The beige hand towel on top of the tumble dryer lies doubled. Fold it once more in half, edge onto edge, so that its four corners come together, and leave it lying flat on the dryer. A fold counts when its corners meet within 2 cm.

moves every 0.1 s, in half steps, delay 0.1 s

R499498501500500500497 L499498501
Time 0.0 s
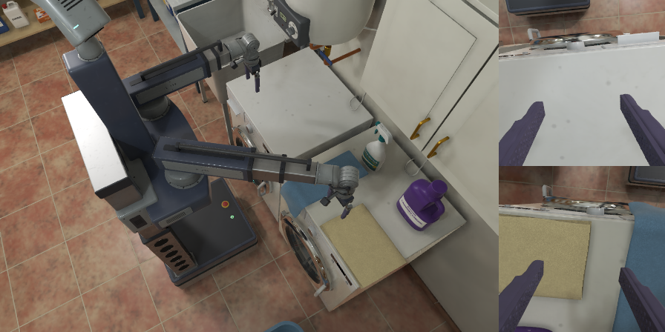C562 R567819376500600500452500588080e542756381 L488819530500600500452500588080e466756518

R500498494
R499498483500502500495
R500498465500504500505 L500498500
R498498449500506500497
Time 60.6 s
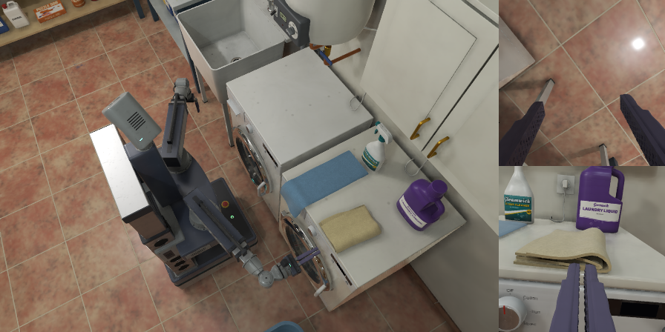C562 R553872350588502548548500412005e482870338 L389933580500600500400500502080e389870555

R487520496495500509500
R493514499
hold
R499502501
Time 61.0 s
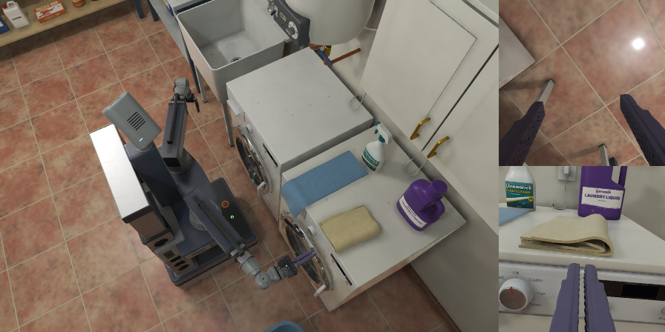C562 R551875349587507548548500412005e480870338 L389933580500600500400500502080e389870555

R500500500500500500500
hold
R501500501500500500504
R502498504496498499500
R502498507491498495500
R502496510484496491500
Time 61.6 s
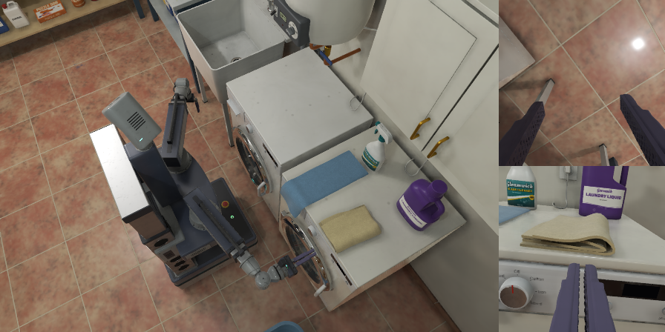C562 R551875350587507549549498413005e480870338 L389933580500600500400500502080e389870555

R501496514478496485500
R502496515472494483500
R502496518471492482500
R502496518471492482500
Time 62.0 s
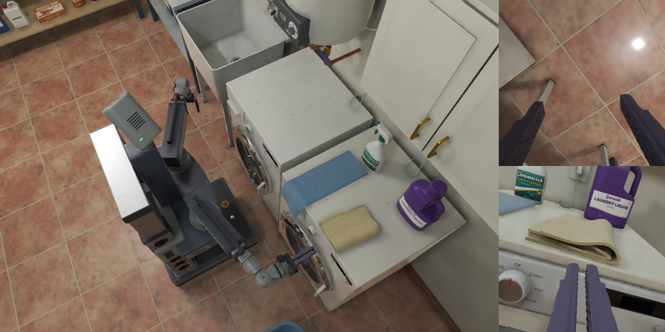C562 R551874352586506550551479416007e481870339 L389933580500600500400500502080e389870555

R504496520471494482500
R504496520471494482500
R505496518469494480500
R504498517469494480500
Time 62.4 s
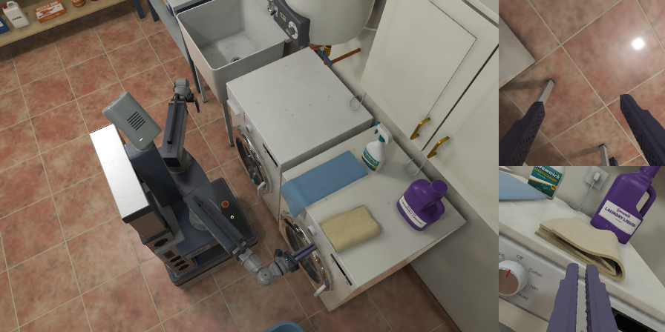C562 R552874356584505553550455426007e482870341 L389933580500600500400500502080e389870555

R504498520469494480500
R504496520471492479500
R505496518472492480508
R505498515472494480500
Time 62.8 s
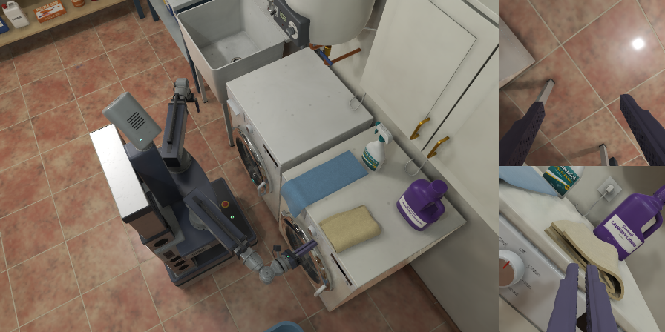C562 R552873360582504556545434440007e483870343 L389933580500600500400500502080e389870555

R506498517471494479500
R507498520471494479500
R507498520471494479500
R507496520472496480500
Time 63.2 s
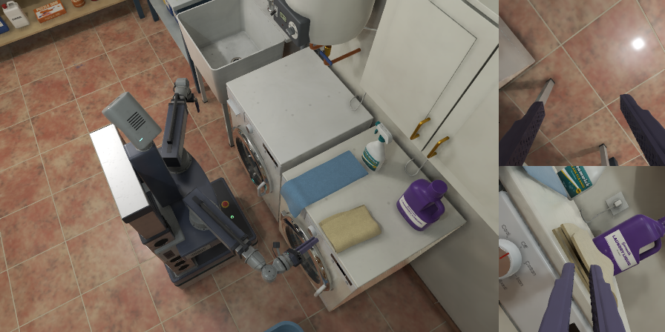C562 R554873363581504559536417457015e485870344 L389933580500600500400500502080e389870555

R507496520474496479500
R508498521474494479500
R511498521472494477500
R511498521472494477500
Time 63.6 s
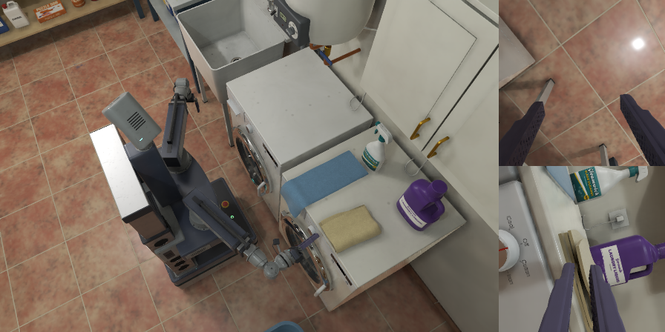C562 R555873367579503561523406475015e487870346 L389933580500600500400500502080e389870555

R508498521472496477500
R509498519475496480500
R508498518476496481500
R508498512482496487500
